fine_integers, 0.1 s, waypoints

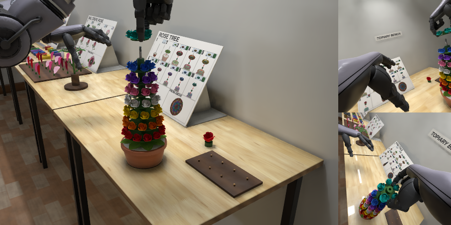R 493 -162 351, -9 5 -100, 75 67 -3, 23, tips 15 20 124, 23 71 125, 5 45 63, -12 42 56, -28 40 51. L 462 115 257, 45 -49 -75, -82 11 -56, 96, tips 15 12 123, 26 -105 124, 5 -106 125, -16 -106 122, -40 -102 103. Base. Camera 120 -822 468, 51 76 -39, 83 -56 0
49330,-16224,35090,-12452,-27766,-164,2258,1477,2023,12444,2264,7107,12535,500,4456,6264,-1173,4236,5588,-2770,3997,5144,46200,11499,25651,-17423,22902,-10903,9600,1505,1204,12307,2592,-10547,12442,500,-10624,12529,-1612,-10634,12169,-3973,-10205,10317,0,0,0

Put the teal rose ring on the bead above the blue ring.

49555,-16044,34298,-12400,-27623,13,765,1617,2838,12330,2167,6351,12381,500,4460,6260,-1162,4240,5581,-2748,4005,5137,46198,11496,25656,-17423,22905,-10907,9600,1500,1194,12310,2591,-10540,12445,500,-10616,12531,-1611,-10632,12169,-3972,-10201,10319,-1,32,1
